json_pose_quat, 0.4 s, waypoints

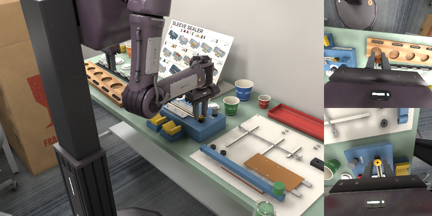R 326 -157 85, -1 0 -100, -99 12 0, 29. L 248 296 178, 0 0 -100, 5 100 0, 17. Base. Camera -479 -870 779, 56 65 -52, 73 -68 -6
{"right": {"position": [0.326, -0.157, 0.085], "rotation": [0.002, 0.663, -0.749, -0.001], "gripper": 0.029}, "left": {"position": [0.248, 0.296, 0.178], "rotation": [0.002, -0.027, -1.000, 0.002], "gripper": 0.017}, "base": [0.000, 0.000, 0.000]}

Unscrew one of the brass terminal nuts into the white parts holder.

{"right": {"position": [0.328, -0.159, 0.084], "rotation": [0.001, 0.398, -0.918, 0.002]}, "left": {"position": [0.248, 0.295, 0.179], "gripper": 0.000}}
